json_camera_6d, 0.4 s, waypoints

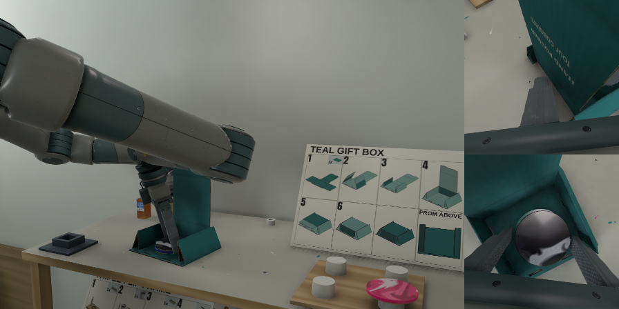R -158 229 1153, 24 95 22, 33 13 -94, 103. L -103 203 1240, 36 79 -50, -86 8 -50, 0. Base. Camera 421, -1 -99 -15
{"right": {"position": [-0.158, 0.229, 1.153], "rotation": [0.914, -0.295, 0.279, 0.328, 0.130, -0.936], "gripper": 0.103}, "left": {"position": [-0.103, 0.203, 1.240], "rotation": [0.354, -0.614, -0.706, -0.861, 0.080, -0.502], "gripper": 0.000}, "base": [0.000, 0.000, 0.000]}

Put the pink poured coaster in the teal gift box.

{"right": {"position": [-0.152, 0.179, 1.142], "rotation": [0.915, -0.294, 0.278, 0.328, 0.138, -0.935], "gripper": 0.108}, "left": {"position": [-0.103, 0.203, 1.241], "rotation": [0.352, -0.614, -0.707, -0.865, 0.076, -0.497], "gripper": 0.000}, "base": [0.000, 0.000, 0.001]}
